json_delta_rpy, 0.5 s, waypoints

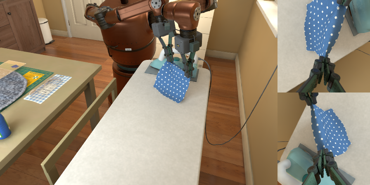R 570 410 849, 6 29 -95, 69 -70 -17, 2. L 686 519 847, -13 13 -98, -69 70 18, 2. Camera 1494 565 1302, -77 -27 -59, -33 94 0

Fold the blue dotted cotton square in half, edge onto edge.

{"right": {"position": {"x": 10.5, "y": -30.5, "z": 51.6}, "rotation": {"roll": 1.9, "pitch": 5.1, "yaw": -13.4}, "grip": 0.04}, "left": {"position": {"x": 33.9, "y": -63.7, "z": 51.6}, "rotation": {"roll": 3.7, "pitch": 3.4, "yaw": -14.3}, "grip": 0.04}}
